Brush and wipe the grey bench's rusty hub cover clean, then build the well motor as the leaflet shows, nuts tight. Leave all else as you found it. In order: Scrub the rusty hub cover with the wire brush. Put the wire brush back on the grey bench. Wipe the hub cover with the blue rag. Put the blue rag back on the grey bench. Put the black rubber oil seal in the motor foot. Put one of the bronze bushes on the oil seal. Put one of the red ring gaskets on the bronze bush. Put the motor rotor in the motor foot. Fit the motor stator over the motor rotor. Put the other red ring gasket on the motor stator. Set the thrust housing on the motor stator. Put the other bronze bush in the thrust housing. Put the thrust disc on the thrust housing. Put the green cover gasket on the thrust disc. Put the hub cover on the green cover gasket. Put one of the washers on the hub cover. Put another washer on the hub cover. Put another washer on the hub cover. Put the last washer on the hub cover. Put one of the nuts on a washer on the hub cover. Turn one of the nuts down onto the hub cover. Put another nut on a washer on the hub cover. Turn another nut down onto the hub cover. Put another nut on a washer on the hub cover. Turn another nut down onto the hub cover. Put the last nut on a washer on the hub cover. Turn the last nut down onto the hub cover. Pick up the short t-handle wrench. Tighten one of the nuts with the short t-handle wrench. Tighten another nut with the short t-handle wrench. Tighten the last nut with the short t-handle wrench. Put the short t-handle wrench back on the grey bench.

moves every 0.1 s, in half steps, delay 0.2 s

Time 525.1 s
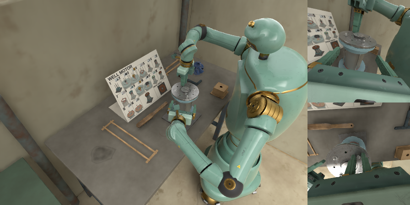C545 R544680472501600499533500594017e573634538 L543688438526512596597501474109e575686331

R500500500500384500500
R501500498500384500500
R501496498500384500500
R503498500500384500500
R502498501498386499500
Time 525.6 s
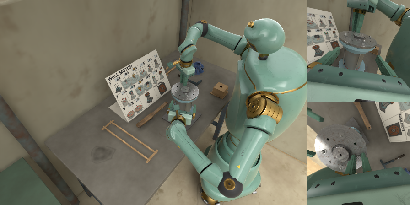C545 R544680471502600500435501576017e574629538 L543687438526512596597501474109e575686331

R502500501498386499500
R500498500500384500500
R500498500500384500500
R500498500500384500500
R502500501498384499500
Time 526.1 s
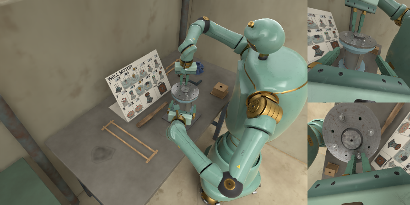C545 R545680470501600502402501482017e575624538 L543688438526512596597501474109e575686331

R503500500498384499500
R500498500500392500500
R500498500500402500500
R500500500500422500500
R500498500500444500496
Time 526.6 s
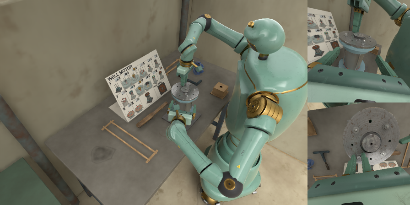C545 R547680471500600502463501407017e576621537 L543687438526512596597501474109e575686331

R503498500500470500500
R503498500500490500496
hold
R502500501500500500497
hold
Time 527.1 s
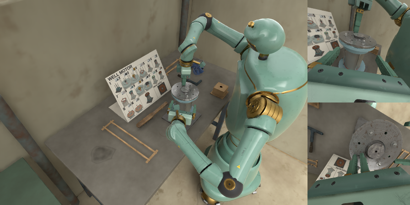C545 R547680472499600501497501400010e576620537 L543688438526512596597501474109e575686331

R502500501500504500500
R500500500500516500500
R500500500500532500500
R503500500500550500500e496512502
R502500501500568500500
